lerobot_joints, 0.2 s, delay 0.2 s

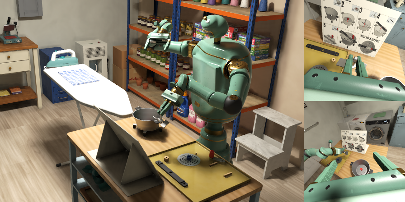R joints 90 50 -44 135 -124 84 18, 411 -90 452, 58 67 -46, 73 -68 -7, 110. L joints 73 54 -71 129 68 -116 -59, 518 261 220, 73 22 -64, 29 -96 0, 12. Torso joints 368. Base. Camera 1212 1718 967, -37 -84 -39, -92 39 4
{"right_j1.pos": 89.5, "right_j2.pos": 50.5, "right_j3.pos": -43.6, "right_j4.pos": 135.2, "right_j5.pos": -124.2, "right_j6.pos": 84.2, "right_j7.pos": 18.0, "right_grip.pos": 100, "left_j1.pos": 73.0, "left_j2.pos": 53.7, "left_j3.pos": -71.2, "left_j4.pos": 128.6, "left_j5.pos": 68.3, "left_j6.pos": -115.9, "left_j7.pos": -58.6, "left_grip.pos": 11, "t1.pos": 368.2, "forward.pos": 0.0, "left.pos": 0.0, "turn_left.pos": 0.0}

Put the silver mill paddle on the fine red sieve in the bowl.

{"right_j1.pos": 89.5, "right_j2.pos": 50.5, "right_j3.pos": -43.5, "right_j4.pos": 135.2, "right_j5.pos": -124.1, "right_j6.pos": 84.2, "right_j7.pos": 18.0, "right_grip.pos": 100, "left_j1.pos": 78.3, "left_j2.pos": 34.1, "left_j3.pos": -76.7, "left_j4.pos": 125.5, "left_j5.pos": 82.9, "left_j6.pos": -140.1, "left_j7.pos": -34.6, "left_grip.pos": 0, "t1.pos": 368.3, "forward.pos": 0.0, "left.pos": 0.0, "turn_left.pos": 0.0}
